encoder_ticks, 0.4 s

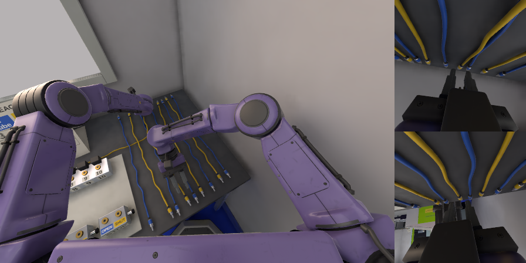R joints 104 -15 51 77 4 -105 72, 292 51 909, -63 -32 -71, 46 -89 0, 25. L joints 113 7 14 72 -89 -36 -63, 720 282 909, 62 33 -71, -47 88 0, 23. Torso joints 780. Base. Camera 124 -2 1488, 60 -2 -80, -3 -100 0
3226,1877,2631,2924,2089,853,2870,25,3329,2127,2211,2868,1030,1643,1335,23,780,0,0,2048

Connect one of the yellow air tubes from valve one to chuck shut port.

3208,1875,2645,2950,2040,854,2866,25,3261,2178,2230,2757,1005,1765,1134,20,780,0,0,2048
